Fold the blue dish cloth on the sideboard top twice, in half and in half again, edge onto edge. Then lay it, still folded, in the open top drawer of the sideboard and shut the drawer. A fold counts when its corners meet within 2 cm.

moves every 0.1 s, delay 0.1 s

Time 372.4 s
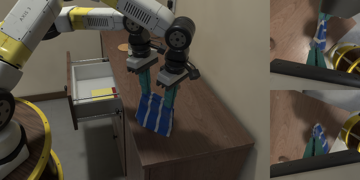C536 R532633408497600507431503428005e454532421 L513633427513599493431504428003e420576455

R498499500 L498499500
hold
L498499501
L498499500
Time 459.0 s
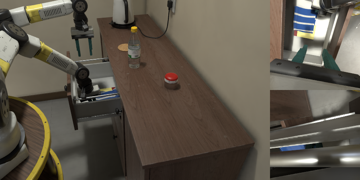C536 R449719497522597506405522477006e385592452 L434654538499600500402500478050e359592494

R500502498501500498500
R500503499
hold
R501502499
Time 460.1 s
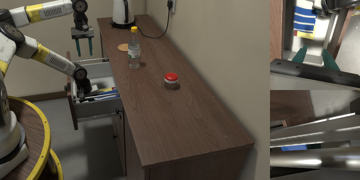C536 R449718497524597506406525477012e384591451 L434654538499600500402500478050e359592494

R498483503499500507500
R498484503499500508500
R498486503498500508500
R499490502498500506500
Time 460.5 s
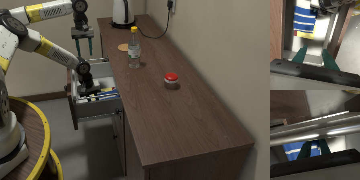C536 R448711499514599504404514476026e390585453 L434654538499600500402500478050e359592494

R499493501499500504500
hold
hold
hold
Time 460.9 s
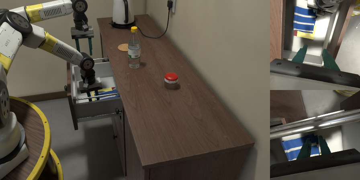C536 R448709500509600503403509476026e392584453 L434654538499600500402500478050e359592494

R501499499
R501498499
R500494499
R500489499500500501500
R500481499500500502500
R500472499500501503500
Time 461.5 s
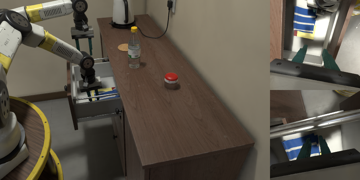C536 R448706500508600503403508476026e392580453 L434654538499600500402500478050e359592494

R499463498500500503500
R499457498500500503500
R499453497502500504500
R498451495503500504500 L499499498500500500485
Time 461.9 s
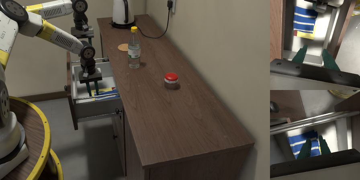C536 R448689499503600503403504477026e392566450 L434654538499600500402499478050e359592494

R498451489504500503500 L496501493501500498500e491508501
R498453484505500503500 L490503487501500496470e474512503
R498457476505500502500 L481506479502500492500e454516503
R499461469505500502500 L475508472503500489461e437522500
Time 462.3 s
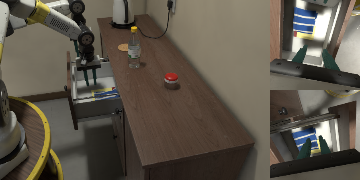C536 R447668494499599511403501477026e391545442 L431655534504600501402504478036e346596495

R498466462504500502500 L470510466503500487500e430527494
R499472458503500501500 L468510463503500486495e429530487
R498479459502500500500 L469509464502499486500e434531481
R498485464 L473508468502499487500e444529477
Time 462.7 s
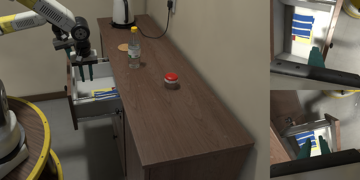C536 R446654477497598517403501477026e391527430 L418659520524597507405525479000e315609489

R500491473 L480507476501500491500e460522480
R500494482 L487504484500500494500e476515486
R501497490 L495502492500500497500
L499500496
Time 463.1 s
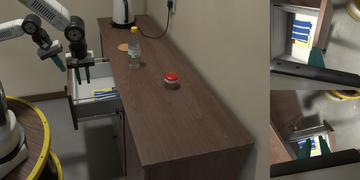C536 R445650467497598517403501477026e391522425 L410662511536593509410537478000e302616482

hold
L500499499
hold
L497502499501500498500
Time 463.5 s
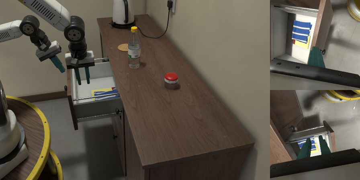C536 R446650467497599517403501477026e391522425 L410662510536593509410537478000e302616482

L494506498501500495500
L490512496502500492500
L488517496503500489500e469522473
L487523495503500487500e465515470
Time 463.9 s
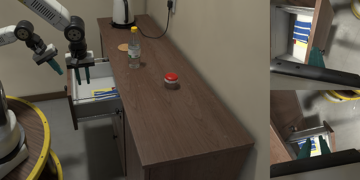C536 R446650467497599517403501477026e391522425 L406668510547588511415548480000e292623474

L489526496503500488500e467507472
L495528498502501491500e478500483
L501528499502501494500e492503491
L507524501501500497500e502508498
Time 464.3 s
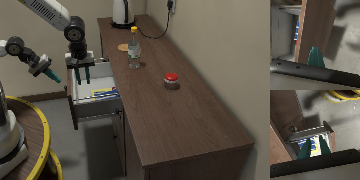C536 R446650467497599517403501477026e392522425 L403680509559580514422560482000e282625466

L511518501e509503506
L512510501e510495511
L511504501e510493511
L509501502e509496509
